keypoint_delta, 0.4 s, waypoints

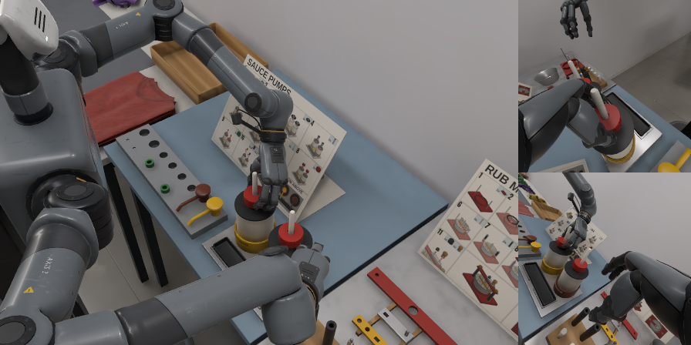R 73 824 484, 3 96 27, 41 -26 88, 73, tips 16 2 123, 28 91 125, 6 91 124, -13 40 66. L -10 926 773, -35 93 -14, -37 0 93, 48, tips 16 -12 123, 26 -76 124, 6 -77 124, -14 -43 56. Base. Camera 1967, 0 74 68, 100 0 0

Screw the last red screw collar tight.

R500500501502499504499501496t500500500i501500500m500500500r500500500 L503501491512500509478501530t500484498i499508499m500509498r500500500 B500500500
